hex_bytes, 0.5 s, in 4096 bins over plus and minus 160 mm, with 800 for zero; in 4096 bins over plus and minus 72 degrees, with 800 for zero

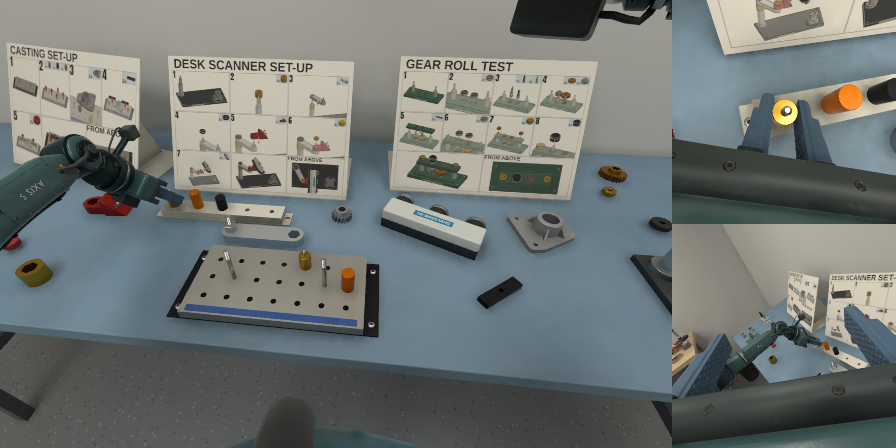R 43 7 265, -79 7 62, 61 22 76, 110. L -357 436 568, 30 79 54, 88 0 -48, 21. Base. Camera 480, 0 67 74, 100 0 0

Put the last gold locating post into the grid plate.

8008008008008008000009E794F532800800800FFF800800800
